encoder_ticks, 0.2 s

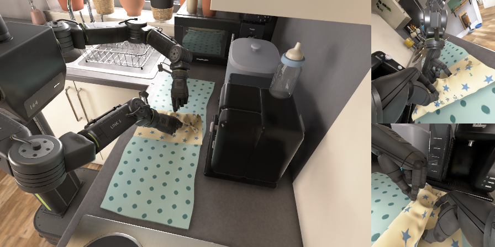R joints 85 23 -101 100 42 -47 109, 546 79 23, -2 54 -84, 100 2 -1, 33, tips 12 8 104, 13 71 105, 6 36 61, -8 34 54, -18 33 49. L joints 84 47 -86 88 118 -55 -47, 550 127 64, 0 -14 -99, -21 97 -13, 0, tips 9 -36 104, 14 -41 105, 5 -38 53, -8 -36 47, -18 -35 42. Torso joints 709. Camera 709 -511 615, -13 71 -69, 98 21 3
3019,2305,899,3182,2526,1515,3291,33,12,8,104,13,71,105,6,36,61,-8,34,54,-18,33,49,2999,2584,1066,3050,3387,1417,1516,0,9,-36,104,14,-41,105,5,-38,53,-8,-36,47,-18,-35,42,709

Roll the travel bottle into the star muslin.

3019,2304,899,3180,2527,1516,3290,34,13,8,104,13,71,105,6,36,60,-8,34,54,-17,33,49,2998,2583,1066,3049,3386,1418,1515,0,14,-52,97,17,-25,97,5,-37,53,-8,-35,48,-18,-35,43,709
